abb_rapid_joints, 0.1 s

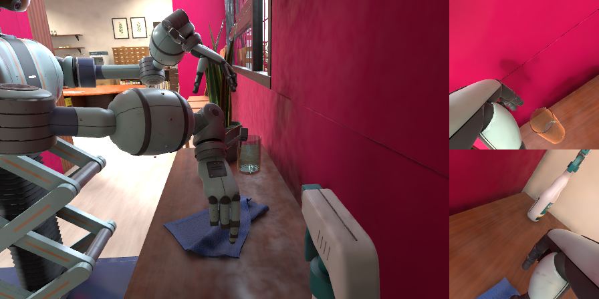R joints 81 39 -91 77 -130 100 -62, 634 -360 660, 1 -2 -100, 17 -99 3, 27, tips 15 18 124, 16 76 126, 7 44 74, -10 40 66. L joints 86 20 -61 91 50 -100 57, 624 58 886, 0 0 -100, -100 0 0, 96, tips 15 12 123, 21 -106 124, 4 -106 125, -13 -107 122. Torso joints 164. Camera 616 -838 974, 3 95 -31, 100 -5 -4
T_ROB_R: MoveAbsJ [80.7,39.1,-90.7,76.5,-130.0,99.7,-61.8], vmax, fine, tool0;
T_ROB_R: g_MoveTo 26.9;
T_ROB_R: Set_thumb [15.2,18.0,124.1];
T_ROB_R: Set_index [15.5,76.3,125.8];
T_ROB_R: Set_middle [6.6,43.5,74.0];
T_ROB_R: Set_ring [-9.8,39.7,66.3];
T_ROB_L: MoveAbsJ [85.8,20.1,-61.0,90.5,50.5,-99.6,56.8], vmax, fine, tool0;
T_ROB_L: g_MoveTo 96.0;
T_ROB_L: Set_thumb [15.1,12.0,123.1];
T_ROB_L: Set_index [21.1,-105.7,124.2];
T_ROB_L: Set_middle [4.0,-106.2,125.3];
T_ROB_L: Set_ring [-12.5,-106.9,121.5];
Set_torso [163.9];

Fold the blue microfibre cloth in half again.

T_ROB_R: MoveAbsJ [79.8,38.6,-90.6,75.4,-129.7,98.8,-61.5], vmax, fine, tool0;
T_ROB_R: Set_thumb [15.4,18.1,124.1];
T_ROB_R: Set_index [15.5,76.4,125.7];
T_ROB_R: Set_middle [6.6,43.5,74.1];
T_ROB_R: Set_ring [-9.8,39.7,66.4];
T_ROB_L: MoveAbsJ [85.8,20.0,-61.0,90.4,50.5,-99.5,56.7], vmax, fine, tool0;
